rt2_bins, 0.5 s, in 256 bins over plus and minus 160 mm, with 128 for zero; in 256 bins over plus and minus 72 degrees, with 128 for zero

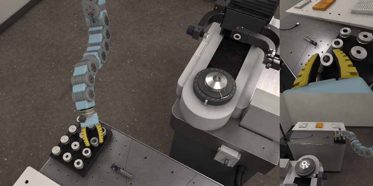R 482 -636 43, 55 -56 -62, -71 -70 0, 40. Base. Camera 909 -949 1167, -28 48 -83, 87 49 -1

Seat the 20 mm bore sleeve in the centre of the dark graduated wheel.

0 128 128 138 128 128 128 189 128 128 128
